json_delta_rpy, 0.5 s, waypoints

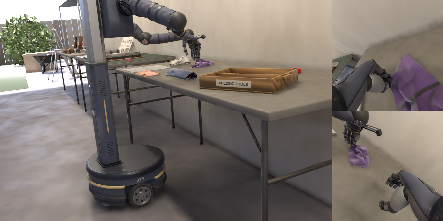R 453 -196 929, 14 7 -99, 99 1 14, 51, tips 15 14 124, 21 79 125, 4 80 126, -12 80 121, -27 82 109. L 679 89 846, 5 4 -100, -79 -61 -7, 0, tips 13 -39 125, 20 -53 126, 4 -51 126, -12 -47 122, -28 -49 109. Base. Camera -622 -1959 1086, 43 87 -25, 89 -46 -8

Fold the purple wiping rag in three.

{"right": {"position": {"x": 0.0, "y": 0.1, "z": -0.2}, "thumb": {"thumb_x": 0.5, "thumb_y": 0.3, "thumb_z": -0.1}, "index": {"index_x": 0.0, "index_y": 0.4, "index_z": 0.0}, "middle": {"middle_x": 0.0, "middle_y": -0.1, "middle_z": 0.0}, "ring": {"ring_x": 0.0, "ring_y": -0.2, "ring_z": 0.0}, "little": {"little_x": 0.0, "little_y": 0.7, "little_z": 0.0}}, "left": {"position": {"x": -14.1, "y": -14.6, "z": 36.8}, "rotation": {"roll": 2.7, "pitch": -2.8, "yaw": -3.2}, "thumb": {"thumb_x": 3.0, "thumb_y": -22.1, "thumb_z": -8.6}, "index": {"index_x": -0.4, "index_y": 13.3, "index_z": -5.0}, "middle": {"middle_x": -0.1, "middle_y": 6.0, "middle_z": -3.4}, "ring": {"ring_x": 0.0, "ring_y": -0.5, "ring_z": -0.1}}, "base": {"forward": 0.3, "left": 0.0, "turn_left": 0.0}}
